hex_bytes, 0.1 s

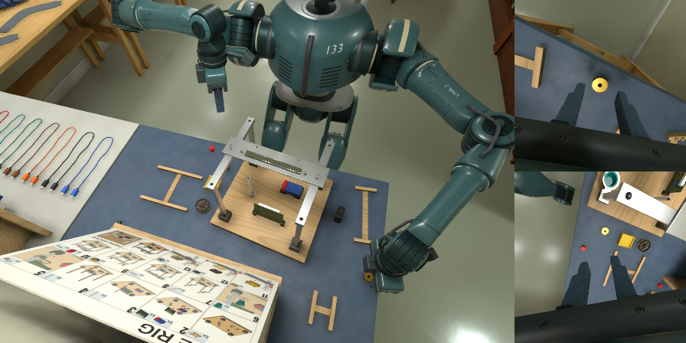R -135 543 547, -5 99 -12, 18 -11 -98, 29. L 249 752 138, 0 100 -1, -8 -1 -100, 42. Base. Camera 805, -5 86 51, 100 6 0

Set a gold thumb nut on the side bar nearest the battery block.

800800800800800800BC97FF7FD8548008008009D3800800800
